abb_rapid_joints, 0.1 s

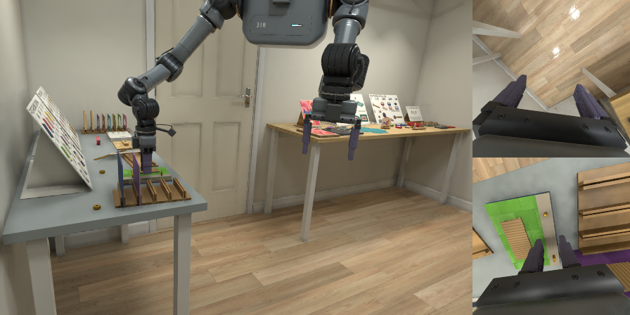R joints 15 36 -23 73 -69 -49 128, 423 -362 50, 2 0 -100, 73 68 1, 32. L joints 26 -4 8 80 -27 -107 20, 565 234 227, 0 0 -100, 0 100 0, 94. Torso joints 699. Base. Camera 1318 237 397, -92 -28 -27, -31 95 6
T_ROB_R: MoveAbsJ [14.7,36.0,-22.9,72.7,-69.1,-48.7,128.3], vmax, fine, tool0;
T_ROB_R: g_MoveTo 32.0;
T_ROB_L: MoveAbsJ [25.8,-4.2,8.4,79.8,-26.6,-106.7,19.8], vmax, fine, tool0;
T_ROB_L: g_MoveTo 94.0;
Set_torso [698.8];
Set_base [0.0,0.0,0.0];

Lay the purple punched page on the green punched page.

T_ROB_R: MoveAbsJ [11.2,39.4,-22.8,79.6,-65.2,-46.9,124.2], vmax, fine, tool0;
Set_base [0.0,0.1,0.0];
